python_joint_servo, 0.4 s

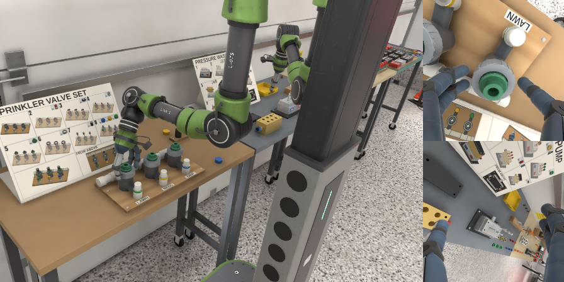R joints 41 -10 125 0 -110 0, 389 -486 261, 53 -46 -71, 53 -47 71, 126, tips 0 -75 146, 12 74 147, -12 74 147. L joints 6 -8 96 -39 -99 -75, 380 321 85, 1 0 -100, -40 92 0, 68, tips 0 44 145, 12 -42 146, -12 -42 147. Torso joints 843. Camera -433 893 792, 55 -67 -50, -73 -67 11
right.servo_j([0.712, -0.175, 2.183, 0.003, -1.923, 0.005])
right.gripper.move(0.126)
right.move_thumb(0.000, -0.075, 0.146)
right.move_index(0.012, 0.074, 0.147)
right.move_middle(-0.012, 0.074, 0.147)
left.servo_j([0.107, -0.142, 1.679, -0.673, -1.724, -1.306])
left.gripper.move(0.068)
left.move_thumb(0.000, 0.044, 0.145)
left.move_index(0.012, -0.042, 0.146)
left.move_middle(-0.012, -0.042, 0.147)
torso.move(0.843)

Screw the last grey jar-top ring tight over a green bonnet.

right.servo_j([0.713, -0.176, 2.185, 0.003, -1.923, 0.004])
left.servo_j([0.135, -0.083, 1.626, -0.611, -1.904, -1.097])
left.gripper.move(0.069)
left.move_index(0.012, -0.042, 0.147)
